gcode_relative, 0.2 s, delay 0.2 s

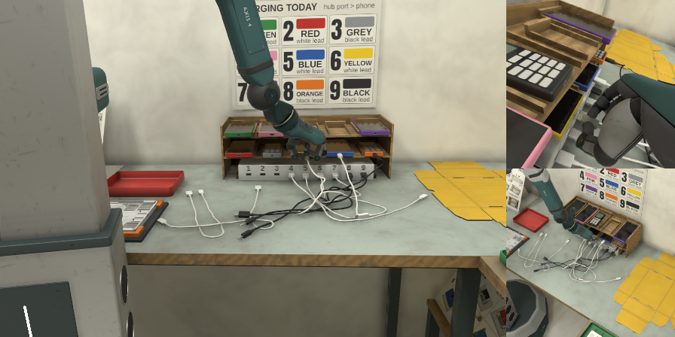R 272 -551 881, 42 -5 -91, -23 -97 -6, 0, tips 18 35 106, 19 55 108, 7 44 63. Base. Camera -742 -263 1178, 95 -14 -29, -15 -99 -3

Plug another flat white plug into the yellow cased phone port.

G91 G1 X3.5 Y-0.5 Z0.4 A0.0 B0.1 C0.4 S0.0
